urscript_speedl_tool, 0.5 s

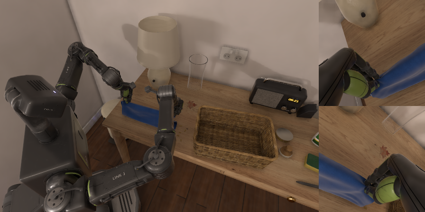R 37 754 648, -7 99 -15, 44 16 88, 0, tips 15 35 124, 21 49 125, 3 46 125, -12 47 121, -27 49 110. L -192 755 746, -6 99 -16, -39 -17 -91, 0, tips 16 -35 124, 21 -49 125, 4 -47 126, -13 -47 122, -28 -49 110. Camera 863, -2 73 68, 100 3 0

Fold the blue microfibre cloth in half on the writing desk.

speedl(in_tool([-0.001, -0.079, -0.042, 0.12, 0.01, -0.02]), a=5) # right
rq_move(255) # right
set_thumb([0.000, 0.000, 0.000]) # right
set_index([0.000, 0.000, 0.000]) # right
set_middle([0.000, 0.000, 0.000]) # right
set_ring([0.000, 0.000, 0.000]) # right
set_little([0.000, 0.000, 0.000]) # right
speedl(in_tool([-0.001, 0.079, -0.041, -0.11, 0.01, -0.07]), a=5) # left
rq_move(255) # left
set_thumb([0.000, 0.000, 0.000]) # left
set_index([0.000, 0.000, 0.000]) # left
set_middle([0.000, 0.000, 0.000]) # left
set_ring([0.000, 0.000, 0.000]) # left
set_little([0.000, 0.000, 0.000]) # left
